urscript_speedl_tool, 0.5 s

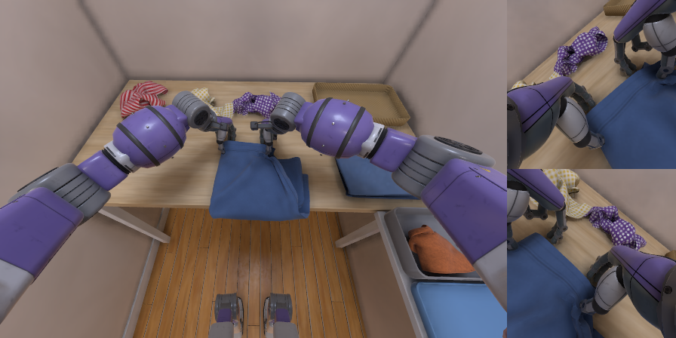R 45 495 416, -5 99 -16, -13 15 98, 44, tips 15 17 124, 24 76 126, 6 76 125, -10 40 66. L -94 495 426, 5 99 -14, -32 -12 -94, 55, tips 15 -11 124, 24 -82 125, 6 -81 125, -10 -40 66. Base. Head 0 57. Camera 1314, 0 84 54, 100 0 0

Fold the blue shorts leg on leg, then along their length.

speedl(in_tool([0.000, -0.017, 0.004, 0.06, -0.01, 0.00]), a=5) # right
rq_move(220) # right
set_thumb([-0.001, 0.033, 0.000]) # right
set_index([0.000, -0.031, 0.000]) # right
set_middle([0.000, -0.035, 0.001]) # right
set_ring([0.000, 0.000, 0.000]) # right
speedl(in_tool([0.000, 0.014, 0.003, -0.06, -0.01, -0.01]), a=5) # left
rq_move(191) # left
set_thumb([0.000, -0.033, 0.000]) # left
set_index([0.000, 0.036, 0.000]) # left
set_middle([0.000, 0.034, 0.000]) # left
set_ring([0.000, 0.000, 0.000]) # left
set_base([0.000, 0.000, 0.000])
set_head([0.00, 0.00])
